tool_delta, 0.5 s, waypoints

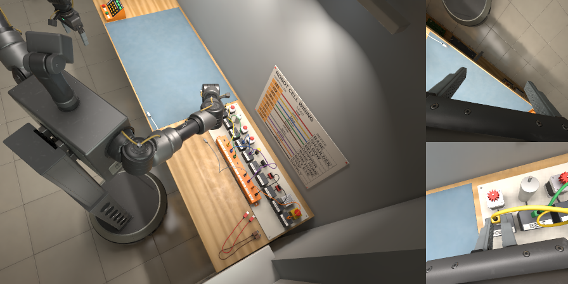R 210 1264 867, 52 81 26, 45 0 -89, 15. L -547 918 982, 0 100 0, -81 0 59, 110. Base. Camera 1360, 10 89 44, 99 -11 0

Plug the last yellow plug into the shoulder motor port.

R494500506500499499485 L500500500 B500500500
